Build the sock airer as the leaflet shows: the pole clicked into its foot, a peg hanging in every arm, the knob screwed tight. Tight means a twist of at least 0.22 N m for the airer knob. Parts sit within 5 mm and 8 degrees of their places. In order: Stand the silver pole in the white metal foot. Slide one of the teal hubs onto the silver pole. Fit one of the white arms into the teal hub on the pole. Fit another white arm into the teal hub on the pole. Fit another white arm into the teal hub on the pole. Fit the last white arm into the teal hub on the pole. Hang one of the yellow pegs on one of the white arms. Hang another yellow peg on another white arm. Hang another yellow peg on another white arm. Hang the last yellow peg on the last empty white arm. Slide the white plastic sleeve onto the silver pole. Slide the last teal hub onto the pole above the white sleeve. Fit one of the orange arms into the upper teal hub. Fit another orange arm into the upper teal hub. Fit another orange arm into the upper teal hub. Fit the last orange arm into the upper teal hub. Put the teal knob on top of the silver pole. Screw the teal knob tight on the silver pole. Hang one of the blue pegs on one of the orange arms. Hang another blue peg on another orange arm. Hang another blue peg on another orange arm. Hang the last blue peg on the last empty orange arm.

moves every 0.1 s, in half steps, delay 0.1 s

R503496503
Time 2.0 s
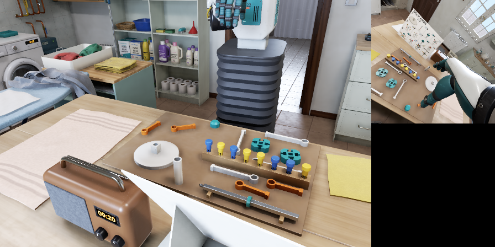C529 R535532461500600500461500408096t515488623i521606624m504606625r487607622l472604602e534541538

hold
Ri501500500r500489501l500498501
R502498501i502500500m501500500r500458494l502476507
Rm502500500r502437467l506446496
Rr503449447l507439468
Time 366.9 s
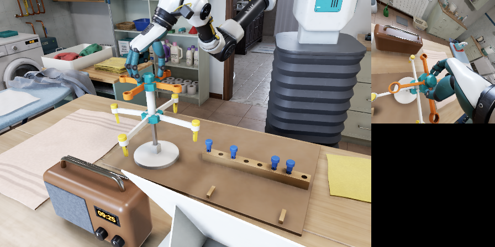C529 R470564442499600501420500440050t515514624i524579625m506579626r490540566l479539560e525559514

R504494501499388498500
R503494503499390498500
R501494502499396498500
R500494500499400498500
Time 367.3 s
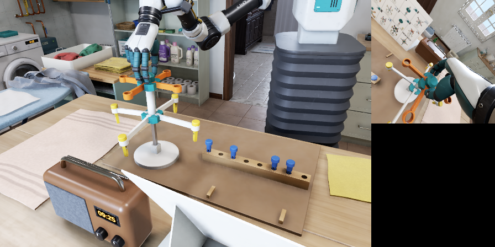C529 R470564443499600502485502401050t515514624i524579625m506579626r490540566l479539560e515550523

R500494500499410498500
R502496499498422499500
R504496501498430499500
R506496502500446500500
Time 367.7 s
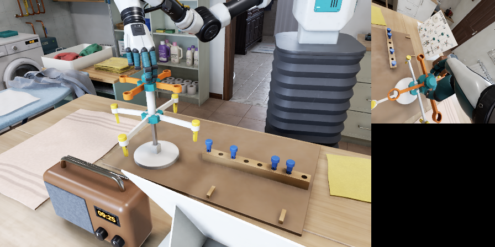C529 R470564442500600500541501409050t515514624i524579625m506579626r490540566l479539560e516540510

R505494504500472500500
R505496504
hold
hold
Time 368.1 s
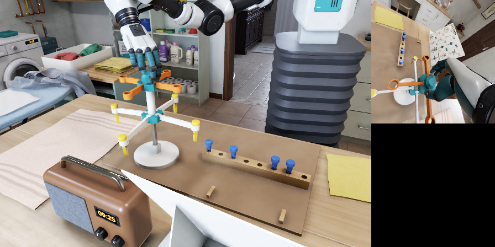C529 R470564442500600500552500415050t515514624i524579625m506579626r490540566l479539560e517536506

hold
hold
Rt500505500i500495500m500495500
hold
Rt500505500i500495500m500495500
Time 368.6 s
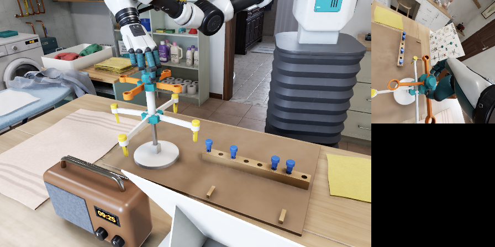C529 R470564442500600500552501415043t515518624i524575625m506575626r490540566l479539560e517536506

Rt500504500i500495500m500495500
Rt500504500i500495500m500495500
Rt499500500i500495500m500495500
Rt500499500i500495500m500495500
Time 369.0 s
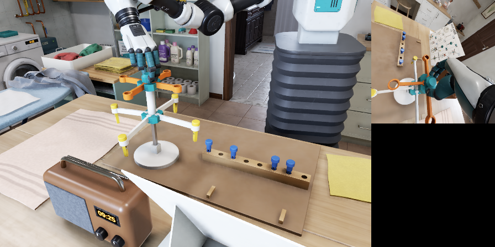C529 R470564442500600500552501414034t515520625i524570625m506570626r490540566l479539560e517536506

Ri500495500m500494500
R503496503500512500500i500495500m500500499
R503496503500536500500t500506499i500499499m500498499
R503498505500554500500t501514498i499497499m500496498r500500498l500500498
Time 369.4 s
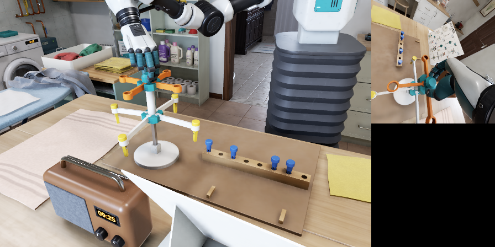C529 R470563442500600501542501409033t515519625i524566626m506568625r490540566l479539560e516539510

R505496506500560500500t502520496i499494498m500492497r500500497l501500497
R505496504498560499500t503516497i499493498
R506498502500560500500t503516497i499491498m500490497r500500497l501501497
R506498502500560500500r500500497
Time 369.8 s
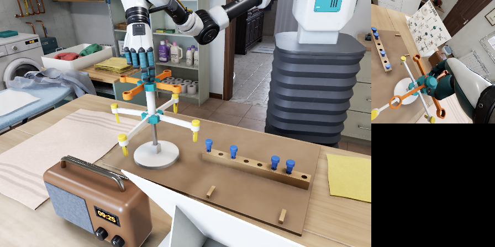C529 R470564442500600501501501400030t513522624i524567625m506568625r490540563l479539557e515548521

R506498502500560500500t504516497l500500498
R503498503500560500500t505516496r500500497l500500498
R505498504500560500500
R505498504500562500500t506516496r500501497l500501498
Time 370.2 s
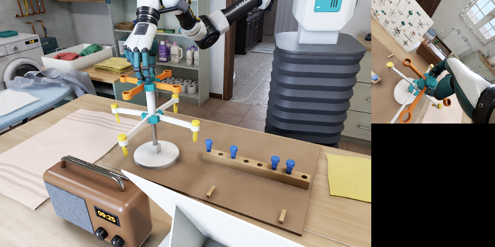C529 R470564442500600500460500408030t513523624i524567626m506569626r491540559l479540554e517553524

R505498504502562501500
R505498504502552501500
R505498504502538501500t507515497i498491497m499488496r499501498l500501498
R505498506502526501500
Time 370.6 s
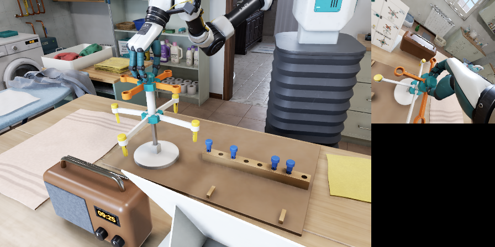C529 R470564442500600499431499428029t514524624i524566625m506569626r490541557l479541552e521558519

R503496503500496500500
Rt505513497m500487495r500502499l500501500
hold
hold
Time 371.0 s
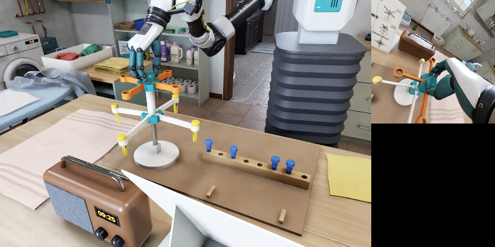C529 R470564442500600499432499427029t517524624i524566625m507569626r490543556l478542551e521558519

hold
R503494505500506500500t502517496i499491497m499487495
R502494507500514500500t502521494i498488497m499485494
R502496507500518500500t502522494m499484494
R502496507502520501500t503522494
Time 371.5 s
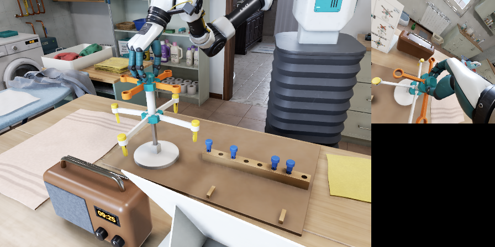C529 R470563442500600499428499431028t515524624i524566625m507569626r490543556l478542551e522559518

R500498506502520501500t505522494m499484493
R500498506502520501500
R502498507502520501500
R505498506502518501500
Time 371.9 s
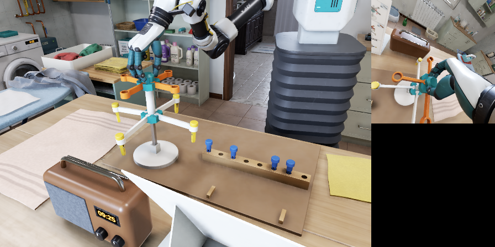C529 R469564442499600499419499441028t514524624i524566625m506569625r490543556l478542551e524560515

R508498502502512501500
hold
hold
R505498504
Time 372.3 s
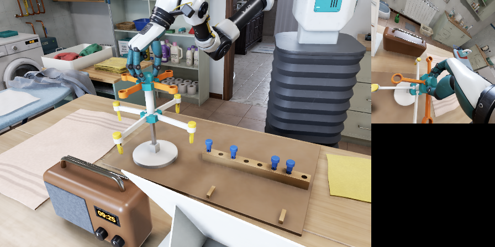C529 R469564442498600499415498447028t514524624i524566625m506569625r490543556l478542551e525560514

R505498504501500498500
hold
hold
Rt508521494m499483493
R506498502502506501500
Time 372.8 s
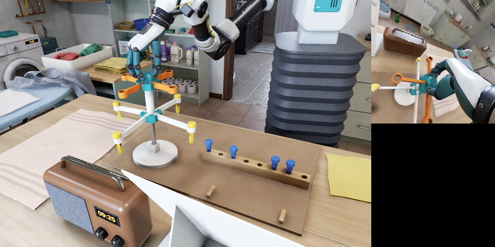C529 R469564442499600499416499446028t514524624i524566625m506569625r490543556l478542551e525560514

R506500502502512501500
R508500502501516498500
R508500502501518498500
R508500502502520501500
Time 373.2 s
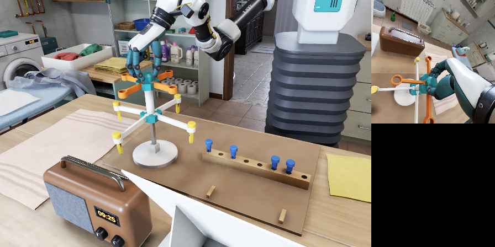C529 R469564442499600499412499453028t514524624i523566625m506569625r490543556l478542551e527560511

R508500502502520501500
R508500502501520498500
R508500502501520498500
R509500499502516499500
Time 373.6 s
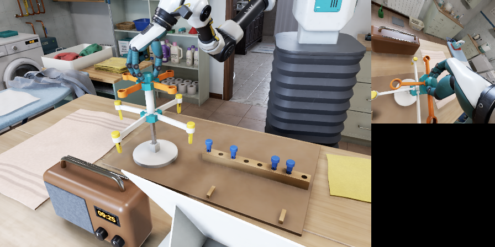C529 R469564443499600499406498465028t514524624i523565625m506569625r490543556l478542551e529561508

hold
hold
hold
R506500500500510500500
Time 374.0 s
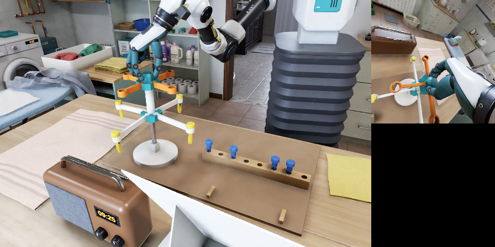C529 R469564443499600500405498470028t514524624i523565625m506569625r490543556l478542551e530560506

R506500500500518500500
R508500500501524498500
R508500500501524498500
R508502500502524499500
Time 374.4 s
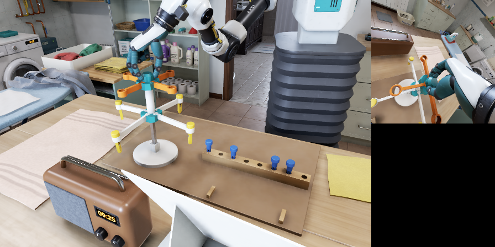C529 R469564443498600499402498482028t513525624i523565625m506569625r490543556l478542551e532560503

R508502500502522499500t510521494m500482492
R508500500502516499500
hold
hold
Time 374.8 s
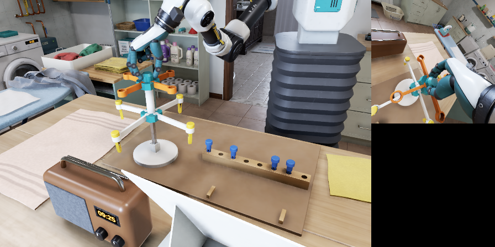C529 R469564443498600500400498494028t513525624i523565625m507570625r490543556l478542551e534559500

R508500500501510498500
R509500499501518498500
R507500498501522498500t511521494m498481492
R507500498502520499500
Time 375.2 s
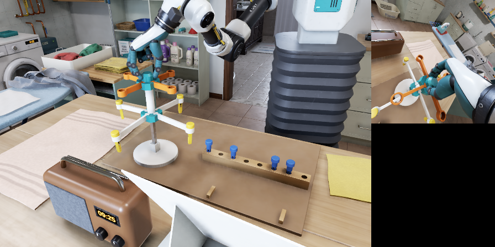C529 R469564443498600500400498501028t513524624i524564625m507570625r490543556l478542551e535558498

R506500500502514501500
hold
hold
R508496500501502498500t509516496i499493498m499486495
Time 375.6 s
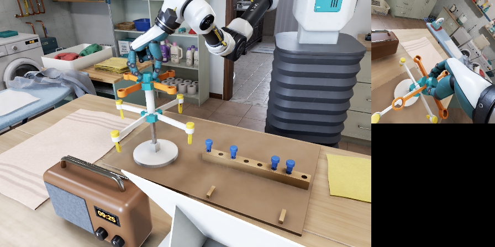C529 R469564443498600500400498509028t513524624i523564625m506570625r490543556l478542551e536557496

R508492502t503506499i500498499m500495498
Rt500499500i500501500m500501500
R508490502t500497500i500503500m500503500
R508480502t500495500i500505500m500504500
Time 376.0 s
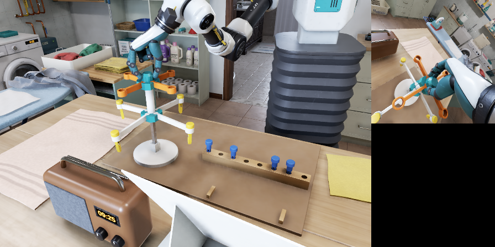C529 R469563443498600500400498509032t513523624i524567625m506573626r490543556l478542551e536557496

R505470504t501489500i500515500m500510499r500498504l501498503
R504464501t501491500i500515499m500510499l500499503
R504464501t502494500i500509500m500505500r500498507l500499504
R504474499m500499500r500500504l500499502
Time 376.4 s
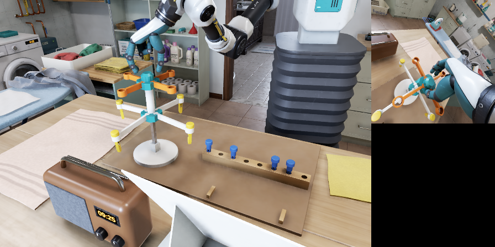C529 R470557443498600500400498509054t514513624i524581625m506583625r490541560l478541554e535554494

Rr500500502l500500502
Ri500499500r500500502l501498503
hold
Rr500500502l501499503
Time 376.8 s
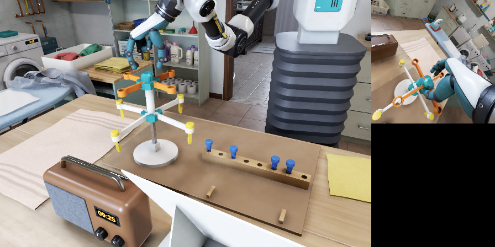C529 R470556443499600500400499509053t515513624i524581625m506580625r490541564l479539558e535553493

Rr500500502
hold
R501496502
R500496500
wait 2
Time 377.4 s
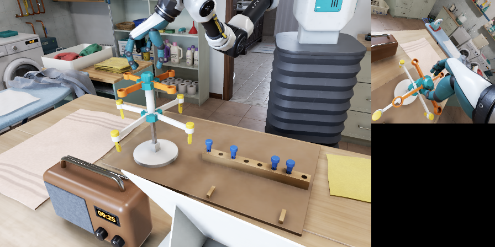C529 R469556442499600500400499509053t515513624i524580625m506580625r490541566l479539559e535553493

R503496503
hold
R515490500500496500500t500506500i500495500m500495500
R538482493500490500500
R569480486500476500500i500495500m500495500
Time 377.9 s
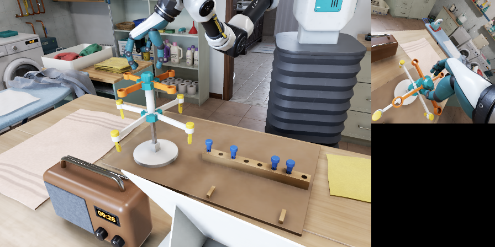C529 R471555442499600500400499508048t515515624i524578625m506578625r490541566l479539559e536554493

R601486478500462500500t500504500i500496500m500496500
R620500476500448500500t500501500i500499500m500499500
R629520475501436498500t500509499i499496499m500496499r500500499l500500499
R625542475501428498500t500502500i500498500m500499500r500499500l500501500
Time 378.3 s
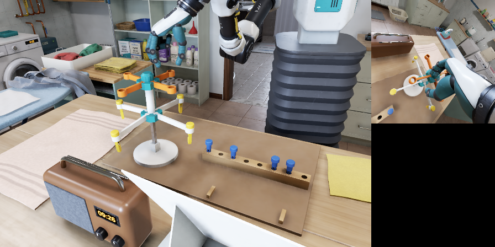C529 R491555437498600500402498478039t515519624i524574625m506574625r490541566l479539559e546564493

R613560478501424498500t501509499i499495500m500495499r500500498l500501498
R603576477501424498500t500497501i500501501m500501501r500500501l500500501
R596588475501422498500
R585600474501424498500
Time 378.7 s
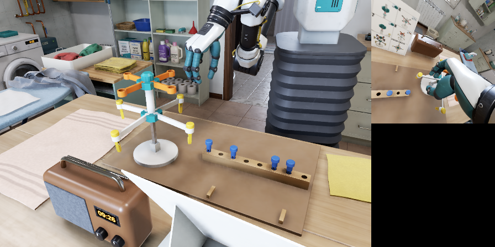C529 R514568432499600500427499432032t515524624i523571625m506571625r490540565l479539559e557577501

R575614475501426498500
R560620481499434498500
R543620488499444498500
R527600494498460499500
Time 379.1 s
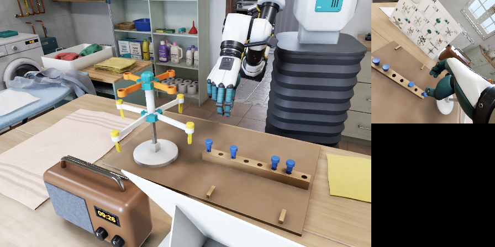C529 R527591427500600500468500405037t515521624i523573626m506573625r490541566l479539560e561586513

R513574498498474499500
R506542502498486499500
hold
hold
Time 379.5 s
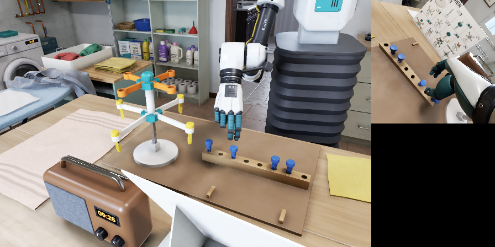C529 R530605427500600500485500401037t515521624i523573626m506573625r490541566l479539560e561587518

hold
R503516497
R504534493
R506544494502500499500
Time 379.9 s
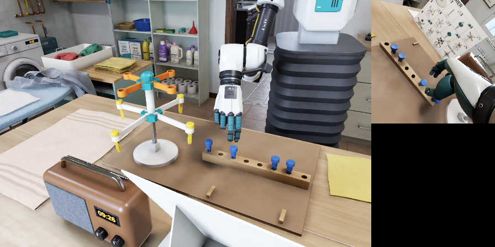C529 R530608426500600500485500401037t515521624i523573626m506573625r490541566l479539560e562588518

R505540497
R504534499
R504526501
R504514501
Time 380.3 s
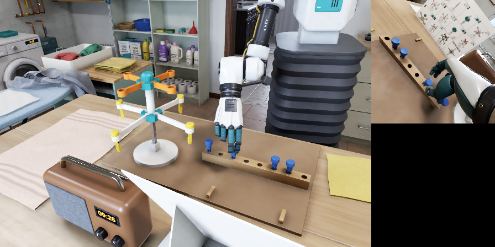C529 R530616425501600501485501401037t515521624i523573626m506573625r490541566l479539560e564589519

hold
hold
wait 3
R500496500
hold
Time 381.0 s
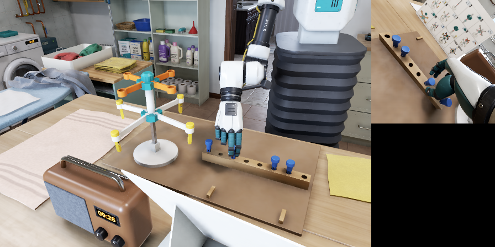C529 R530617425500600501485501401037t515521624i523573626m506573625r490541566l479539560e564589519

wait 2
Rt500506500i500494500m500495500
hold
Ri500494500m500495500
Rt500505500i500494500m500495500
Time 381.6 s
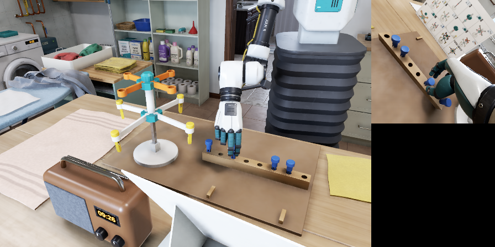C529 R530617425500600501485501401027t515526624i523568626m506568625r490541566l479539560e564589519

Rt500504500i500494500m500495500
Rt500504500i500494500m500495500
Rt500504500i500494500m500495500
Rt500499500i500499500m500495500
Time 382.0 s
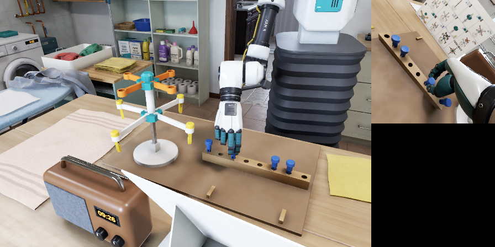C529 R530617425500600500485501401018t515529625i524562626m506563626r490541566l479539560e564589519

Ri500500499m500494500
Rt500505499i500495499m500499499
Rt501512497i499493498m500499498r500500498l500500498
Rr500500497l501500497
